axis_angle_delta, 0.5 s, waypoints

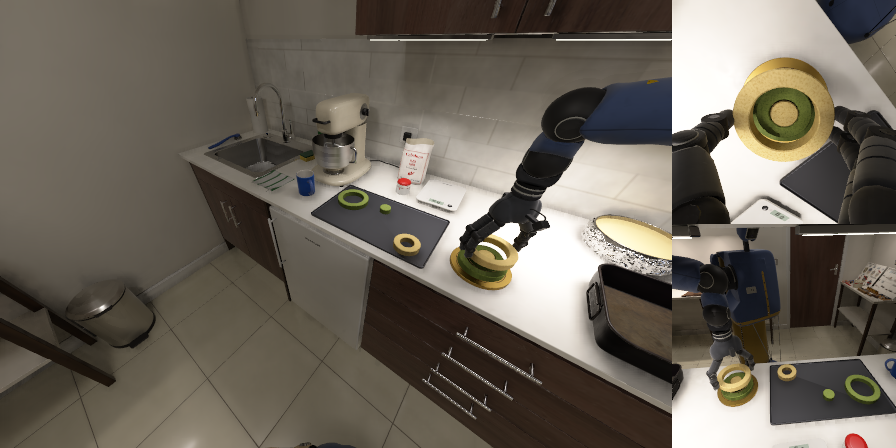R 644 -382 91, 0 0 -100, -17 99 0, 125, tips 0 -75 177, 15 73 178, -15 72 178. Camera 140 3 556, 76 10 -64, 13 -99 -1

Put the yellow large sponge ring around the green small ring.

position: 0.1 0.1 -1.2; rotation: 0.96 -0.15 -0.24 0.4; gripper: 11.1; thumb: 0.0 0.8 0.1; index: 0.0 -0.7 0.0; middle: 0.0 -0.7 0.0
